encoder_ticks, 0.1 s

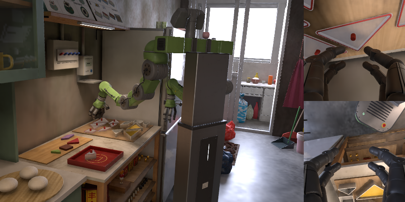R joints -12 -53 75 95 71 -160 -34, 326 -146 109, 0 0 -100, -46 89 0, 60, tips 18 -38 147, 18 37 147, -18 37 147, -18 -38 147. L joints 2 35 12 59 141 101 76, 718 252 81, 36 14 -92, -34 94 1, 36, tips 18 26 146, 18 -26 147, -18 -26 147, -18 26 147. Torso joints 690. Base. Camera -1076 1086 616, 78 -59 -20, -60 -80 5
1915,1442,2903,3134,2857,223,1657,60,18,-38,147,18,37,147,-18,37,147,-18,-38,147,2070,2445,2180,2717,3657,3198,2909,36,18,26,146,18,-26,147,-18,-26,147,-18,26,147,690,0,0,2048

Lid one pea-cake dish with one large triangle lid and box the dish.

1914,1442,2903,3134,2857,223,1658,60,18,-38,147,18,38,147,-18,38,147,-18,-38,147,2070,2446,2179,2716,3658,3195,2910,34,18,23,146,18,-23,147,-18,-24,147,-18,24,147,690,0,0,2048
